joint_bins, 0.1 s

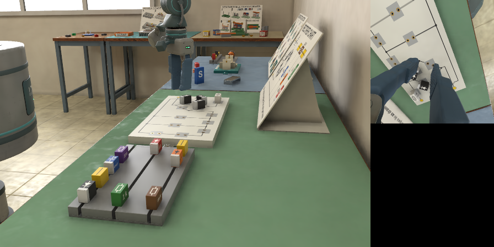R joints 0 51 99 1 30 -16, 596 7 95, 0 1 -100, -26 97 1, 32. Torso joints 280. Base. Camera 221 -1076 356, 33 89 -32, 94 -35 -2

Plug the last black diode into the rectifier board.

137 124 139 129 120 110 90 128 128 128 128
